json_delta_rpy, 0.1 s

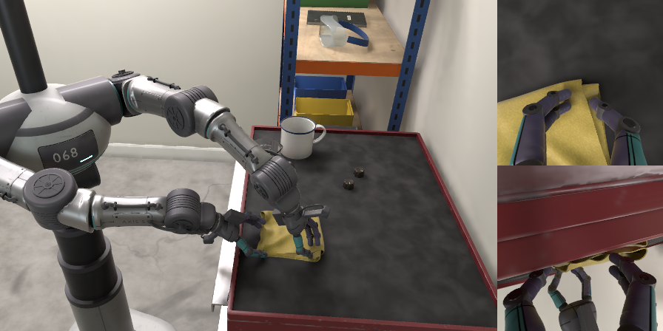R 450 211 976, 40 73 -55, -79 58 20, 60, tips 0 -36 96, 8 35 97, -8 35 97. L 529 268 975, 33 30 -89, 46 -88 -12, 18, tips 0 15 96, 8 -14 97, -8 -14 97. Camera 891 -208 1573, -62 54 -57, 65 76 1

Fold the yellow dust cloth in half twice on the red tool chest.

{"right": {"grip": 0.71}}
